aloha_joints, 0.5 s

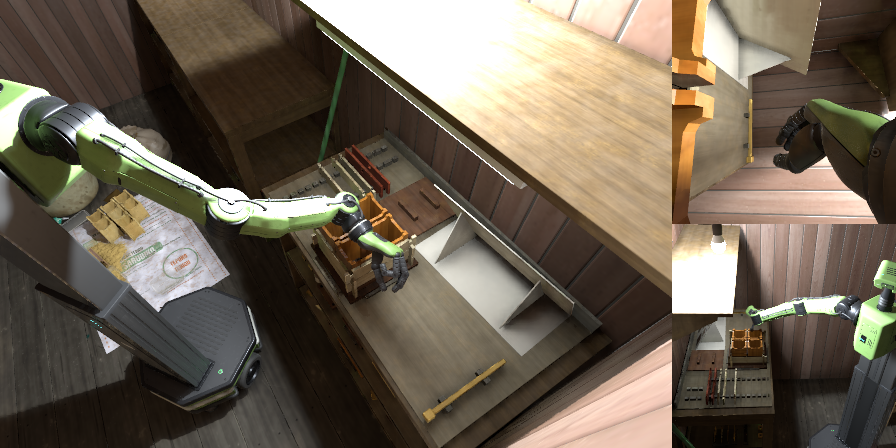R joints -7 64 49 -73 55, 152 -824 195, -72 -31 -62, 20 -95 24, 14, tips 15 33 124, 24 62 125, 6 61 125, -10 40 66. Torso joints 865. Base. Camera -289 -937 1054, 53 29 -80, 39 -92 -8
[-0.125, 1.118, 0.849, -1.269, 0.960, 0.14, 0.015, 0.033, 0.124, 0.024, 0.062, 0.125, 0.006, 0.061, 0.125, -0.010, 0.040, 0.066, 0.865, 0.000, 0.000, 0.000]

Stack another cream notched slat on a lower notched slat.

[-0.020, 1.084, 0.829, -1.588, 0.871, 0.14, 0.015, 0.033, 0.124, 0.024, 0.062, 0.125, 0.006, 0.061, 0.125, -0.010, 0.040, 0.066, 0.865, 0.000, 0.000, 0.000]
